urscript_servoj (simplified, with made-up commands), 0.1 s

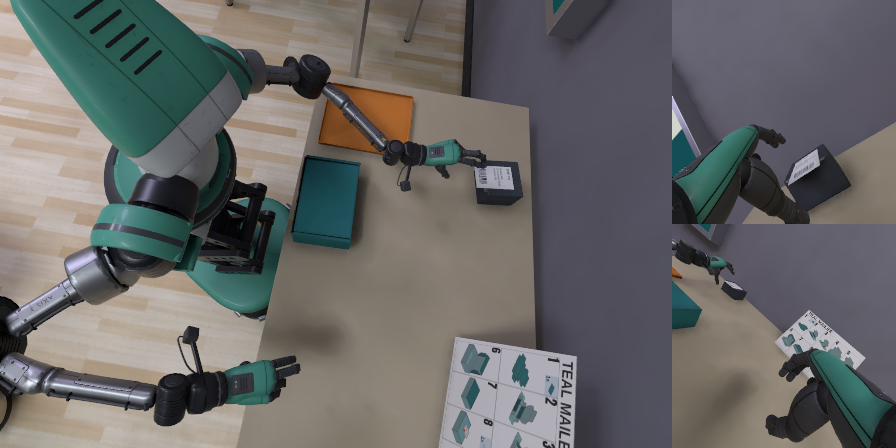R joints 94 139 -86 139 121 -34 -32, 344 -396 954, 31 13 -94, 90 27 33, 57, tips 15 11 124, 24 82 126, 7 83 126, -10 40 67, -21 39 60. L joints 64 38 -64 83 -29 -46 93, 758 207 892, 78 9 -62, -62 -8 -78, 96, tips 15 11 123, 24 -102 125, 6 -104 126, -10 -40 66, -21 -39 60. Torso joints 187. Base. Camera 421 -331 1756, 0 33 -94, 99 16 5
right: servoj([1.6422, 2.4250, -1.4990, 2.4257, 2.1189, -0.5897, -0.5650])
right: rq_move(104)
right: set_thumb([0.015, 0.011, 0.124])
right: set_index([0.024, 0.082, 0.126])
right: set_middle([0.007, 0.083, 0.126])
right: set_ring([-0.010, 0.040, 0.067])
right: set_little([-0.021, 0.039, 0.060])
left: servoj([1.1225, 0.6663, -1.1246, 1.4471, -0.5043, -0.7996, 1.6183])
left: rq_move(0)
left: set_thumb([0.015, 0.011, 0.123])
left: set_index([0.024, -0.102, 0.125])
left: set_middle([0.006, -0.104, 0.126])
left: set_ring([-0.010, -0.040, 0.066])
left: set_little([-0.021, -0.039, 0.060])
set_torso([0.187])
set_base([0.000, 0.000, 0.0000])

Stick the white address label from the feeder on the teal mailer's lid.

right: servoj([1.6423, 2.4251, -1.5001, 2.4258, 2.1189, -0.5895, -0.5660])
right: set_index([0.024, 0.083, 0.125])
right: set_ring([-0.010, 0.040, 0.066])
left: servoj([1.1180, 0.5868, -1.1272, 1.2882, -0.6010, -0.7356, 1.7028])
left: rq_move(56)
left: set_thumb([0.015, -0.004, 0.124])
left: set_index([0.024, -0.090, 0.125])
left: set_middle([0.006, -0.094, 0.126])
